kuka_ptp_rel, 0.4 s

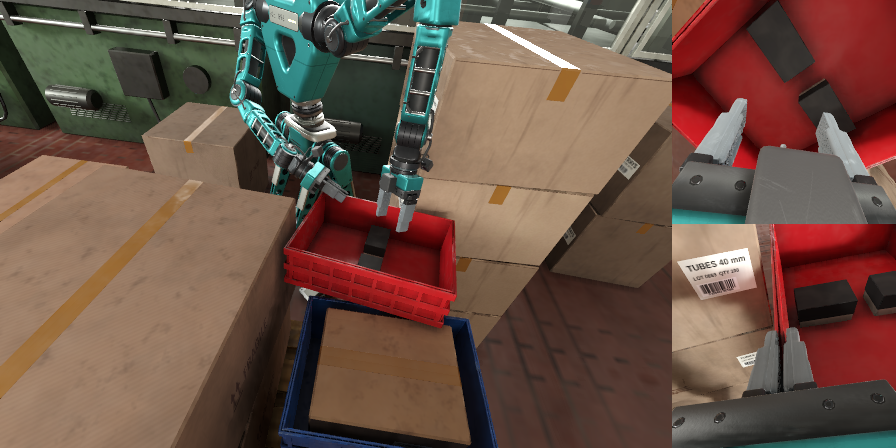R joints 31 -20 -96 58 -81 34 -82, 113 341 790, -48 77 -42, 82 57 11, 8. L joints -9 126 -77 121 128 10 -42, 135 556 864, 19 16 -97, -19 -96 -19, 75. Torso joints 228. Camera 629 905 1349, -50 -56 -66, -79 61 7

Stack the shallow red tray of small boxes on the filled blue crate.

R: PTP_REL {A1 -0.25, A2 -0.08, A3 0.15, A4 -0.46, A5 0.21, A6 0.13, A7 -0.60}
R: GRIP(0.0)
L: PTP_REL {A1 -26.70, A2 6.13, A3 15.66, A4 13.58, A5 9.01, A6 17.79, A7 -23.95}
SET_torso({t1 1.6})
